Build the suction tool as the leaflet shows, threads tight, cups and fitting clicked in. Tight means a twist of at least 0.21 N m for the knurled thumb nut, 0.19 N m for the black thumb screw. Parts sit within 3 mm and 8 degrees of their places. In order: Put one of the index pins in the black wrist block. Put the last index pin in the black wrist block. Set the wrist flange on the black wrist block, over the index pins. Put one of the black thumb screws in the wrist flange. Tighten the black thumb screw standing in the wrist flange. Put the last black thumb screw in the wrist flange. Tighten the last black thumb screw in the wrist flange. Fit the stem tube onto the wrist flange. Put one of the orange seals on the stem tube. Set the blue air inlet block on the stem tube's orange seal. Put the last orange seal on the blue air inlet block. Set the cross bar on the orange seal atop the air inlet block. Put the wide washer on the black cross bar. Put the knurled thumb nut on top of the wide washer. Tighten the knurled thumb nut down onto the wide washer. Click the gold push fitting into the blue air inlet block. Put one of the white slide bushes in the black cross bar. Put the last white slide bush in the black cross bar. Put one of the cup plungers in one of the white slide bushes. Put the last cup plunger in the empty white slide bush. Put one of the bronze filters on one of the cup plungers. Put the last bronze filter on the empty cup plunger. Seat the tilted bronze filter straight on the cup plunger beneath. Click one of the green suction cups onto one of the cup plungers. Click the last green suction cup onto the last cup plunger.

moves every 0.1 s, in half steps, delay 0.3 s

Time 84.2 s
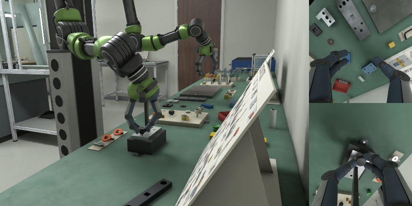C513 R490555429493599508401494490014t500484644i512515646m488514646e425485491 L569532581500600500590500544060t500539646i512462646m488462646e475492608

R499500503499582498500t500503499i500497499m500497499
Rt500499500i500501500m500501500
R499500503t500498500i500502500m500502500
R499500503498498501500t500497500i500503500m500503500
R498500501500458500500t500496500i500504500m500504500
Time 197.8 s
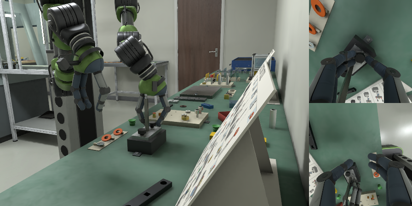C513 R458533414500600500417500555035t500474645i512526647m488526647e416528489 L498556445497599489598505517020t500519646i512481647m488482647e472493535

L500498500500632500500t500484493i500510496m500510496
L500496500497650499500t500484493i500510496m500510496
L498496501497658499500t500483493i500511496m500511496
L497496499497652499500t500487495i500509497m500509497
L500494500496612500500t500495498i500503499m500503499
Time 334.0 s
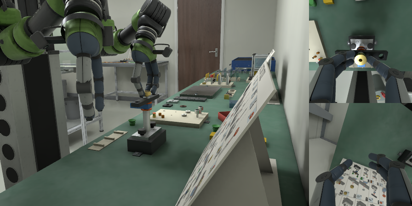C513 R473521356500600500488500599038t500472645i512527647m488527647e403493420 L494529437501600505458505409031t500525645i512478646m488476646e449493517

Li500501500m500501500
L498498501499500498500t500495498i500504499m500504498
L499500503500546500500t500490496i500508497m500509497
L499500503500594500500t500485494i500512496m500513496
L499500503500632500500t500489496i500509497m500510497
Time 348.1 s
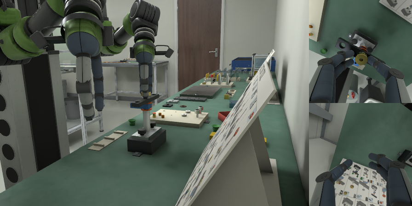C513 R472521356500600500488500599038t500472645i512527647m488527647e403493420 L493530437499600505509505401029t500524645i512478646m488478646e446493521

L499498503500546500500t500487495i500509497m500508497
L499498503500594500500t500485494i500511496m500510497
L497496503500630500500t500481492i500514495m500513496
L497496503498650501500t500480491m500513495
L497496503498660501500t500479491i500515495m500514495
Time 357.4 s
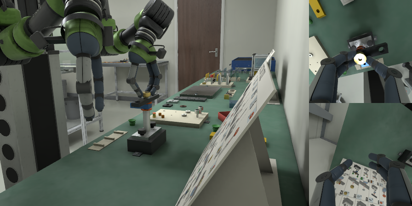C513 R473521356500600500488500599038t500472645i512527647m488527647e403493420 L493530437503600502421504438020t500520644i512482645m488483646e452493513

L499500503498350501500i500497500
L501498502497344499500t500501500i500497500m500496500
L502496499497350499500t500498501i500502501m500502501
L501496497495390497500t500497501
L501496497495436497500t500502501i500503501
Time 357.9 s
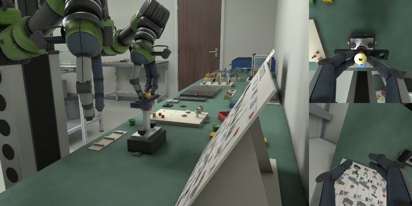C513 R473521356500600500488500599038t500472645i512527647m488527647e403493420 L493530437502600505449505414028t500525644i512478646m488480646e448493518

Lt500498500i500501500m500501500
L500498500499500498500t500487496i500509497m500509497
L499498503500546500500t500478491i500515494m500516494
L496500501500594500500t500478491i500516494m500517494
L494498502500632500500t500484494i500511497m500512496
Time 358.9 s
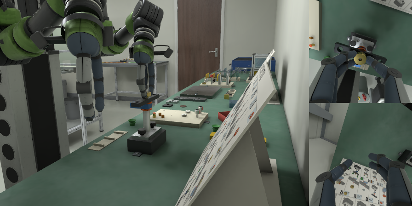C513 R473521356500600500488500599038t500472645i512527647m488527647e403493420 L493530437502600505469505405020t500520644i512483646m488483646e447493519

L499498504499478503500t500502500i500498500m500498500
L499498504500414500500t500503500i500497500m500497500
L499498503500370500500t500504500i500496500m500496500
L498498501500350500500t500506500i500494500m500494500
L500498500497344499500m500494500
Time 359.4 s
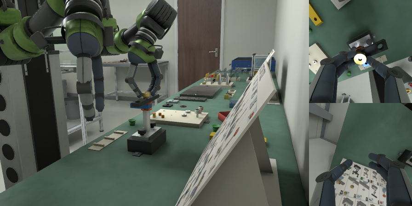C513 R473521356500600500488500599038t500472645i512527647m488527647e403493420 L493530437503600502418504443023t500522644i512481646m488481646e453493512

L502496499496348499500t500503501i500496501
L501496497495388497500t500500501
L501496496
hold
hold
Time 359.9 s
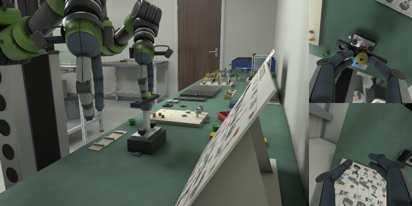C513 R473521356500600500488500599038t500472645i512527647m488527647e403493420 L493530438499600506499506400036t500528645i512475646m488475646e445493521

hold
hold
Lt500496500i500505500m500503501
Lt500495500m500504501
L499500503t500495500i500506500m500504500
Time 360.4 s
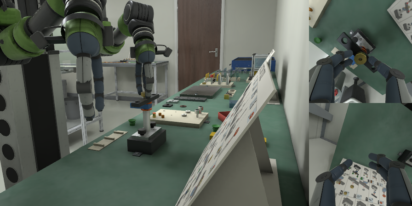C513 R473521356500600500488500599038t500472645i512527647m488527647e403493420 L493530437499600503527503404037t500528645i512473647m488474646e444493523

L499500503500510500500t500495500i500505500m500506500
L499500503500548500500t500496499i500504499m500504499
L497500503500594500500t500489496i500509497m500509497
L497500503500632500500t500481492i500513495m500513495
L497498503500650500500t500487495i500508497m500508497
L497498503498658501500t500486495m500508498
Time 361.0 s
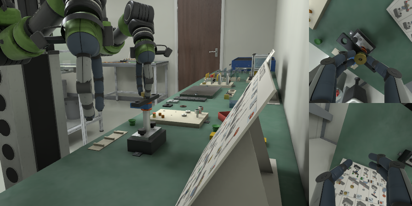C513 R473521356500600500488500599038t500472645i512527647m488527647e403493420 L493530437499600503521504402025t500522646i512481647m488480647e444493523

L495498504499654503500t500489496i500506498m500506498
L497498503499614503500t500496499i500502499m500502499
L497496503499558503500t500501500i500499500m500499500
L499498503499480503500t500503500i500499500m500498500
L501498502501414502500t500503500i500497500m500497500
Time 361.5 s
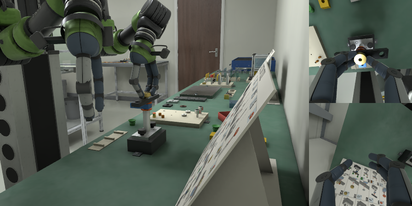C513 R473521356500600500488500599038t500472645i512527647m488527647e403493420 L493530437504600503433505426021t500520644i512483646m488482646e451493515

L501498502500370500500t500504500i500496500m500496500
L500498500500350500500
L500498500497342499500i500496500m500497500
L500498500497348499500t500497501i500503501m500503501
L499498498495390497500m500503501
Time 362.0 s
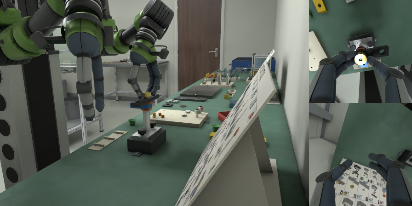C513 R473521356500600500488500599038t500472645i512527647m488527647e403493420 L493530437502600504440504420028t500524645i512479646m488479646e450493515

L499496498495438497500t500496501m500504501
Lt500497499i500501499m500501499
L499498503499500498500t500490496i500506497m500507497
L497498503500546500500t500489495i500507497m500507497
L497498503500594500500t500487495i500509497m500510497
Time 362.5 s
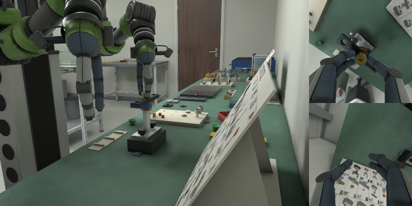C513 R473521356500600500488500599038t500472645i512527647m488527647e403493420 L493530437499600504523504403026t500523646i512480647m488479647e444493523

L495498504500632500500t500482493i500512496m500512496
L495498504498652501500t500480491i500513495m500513495
L495498504498660501500t500478491i500514495m500514495
L495498504499654503500t500484494i500511497m500510497
L497496503499614503500t500495499i500504499m500503499
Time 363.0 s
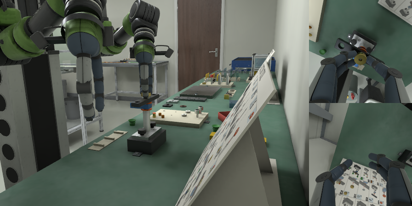C513 R473521356500600500488500599038t500472645i512527647m488527647e403493420 L493530437500600505489505401021t500521644i512483645m488483645e446493521

L497496503499558503500t500502500i500499500m500499500
L499498503499480503500t500503501i500498500m500498500
L499498503498414501500t500504500i500497500m500497500
L501500502500370500500t500503500i500497500m500497500
L501500502500350500500i500497500m500496500
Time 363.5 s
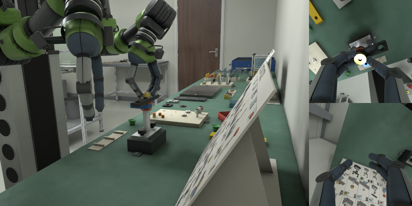C513 R473521356500600500488500599038t500472645i512527647m488527647e403493420 L493530437504600502417504444022t500521644i512482646m488482646e453492512

L501500502498344501500i500496500m500496500
L502498499497350499500t500498501i500503501m500502501
L501498497495390497500t500497501i500503501m500503501
Lt500502501
Lt500498499i500501499m500501499
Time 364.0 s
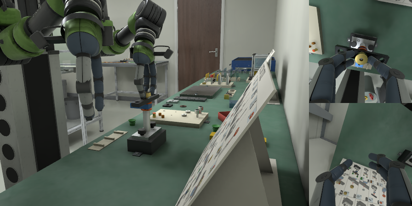C513 R472521356500600500488500599038t500472645i512527647m488527647e403493420 L493530438500600505479505402031t500526645i512478646m488477646e447493519

L498496501499500498500t500487496i500509497m500509497
L498496501500546500500t500477491i500516494m500515494
L498496501500594500500t500472487i500522491m500522492
L496496501500632500500t500475489i500519493m500519493
L494496502498650501500t500477490i500517493m500517493
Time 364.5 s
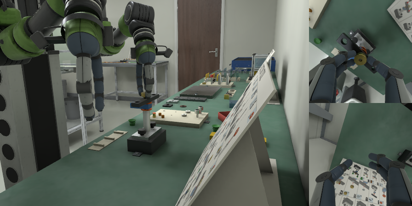C513 R473521356500600500488500599038t500472645i512527647m488527647e403493420 L493530437499600503526504403024t500522644i512482646m488481646e444493523

L495496504498658501500t500479491i500515494m500515494
L495496504497654503500t500485494i500511496m500511496
L495496504497614503500t500495499i500504499m500504499
L497496503499558503500t500501500i500499500m500499500
L499496503501478502500t500502500i500498500m500498500
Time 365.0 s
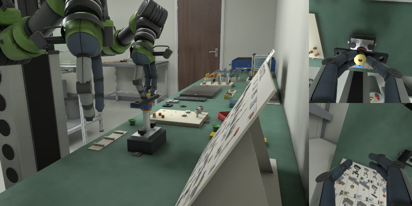C513 R473521356500600500488500599038t500472645i512527647m488527647e403493420 L493530437503600504449505414019t500520644i512484645m488483645e449493517

L501498502500414500500t500503500i500497500m500497500
L501498502500370500500t500503500i500497500m500497500
L501500502500350500500t500503500m500497500
L501498502498342501500
L503498501497348499500t500498501i500502501m500503501
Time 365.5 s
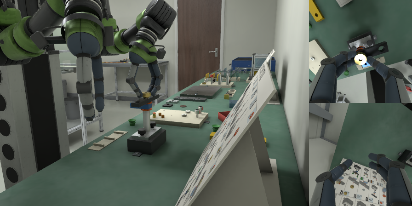C513 R473521356500600500488500599038t500472645i512527647m488527647e403493420 L493530437503600503426504433025t500523644i512482646m488480646e452493513

L502498499495388497500
Lt500502501i500499500m500500501
Lt500494498i500505498m500503498
L498498501499502498500t500482494i500514495m500513495
L496500501499546498500t500474489i500520492m500520492
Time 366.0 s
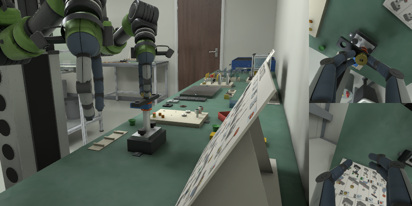C513 R473521356500600500488500599038t500472645i512527647m488527647e403493420 L494530437498600505516505401028t500525645i512480647m488480647e445493522

L496500501500594500500i500518493m500519493
L494498502500632500500t500479491i500516494m500517494
L494498502500650500500t500481492i500514495m500516494
L492498502498660501500t500482493i500513496m500515495
L493498504499654503500t500486495i500510496m500511496
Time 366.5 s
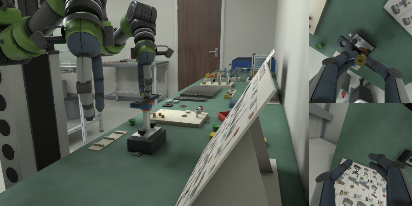C513 R473521356500600500488500599038t500472645i512527647m488527647e403493420 L494530437500600504508504400019t500520644i512485645m488482645e445493522

L493498504499614503500t500495499i500504499m500504499
L494498506499558504500t500501500i500500499m500499500
L495498506499480503500t500502500i500498500m500498500
L497500505501416502500t500503500i500498500m500497500
L499500503501372502500t500503500i500497500m500497500
